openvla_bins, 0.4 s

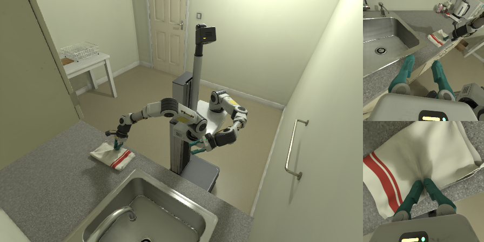R -412 170 1166, -40 88 26, -72 -48 50, 2. L 58 141 950, -94 33 10, -15 -68 72, 36. Camera 1837, 3 -76 -65

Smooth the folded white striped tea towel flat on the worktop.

128 132 130 137 104 122 0 128 128 128 128 128 128 127
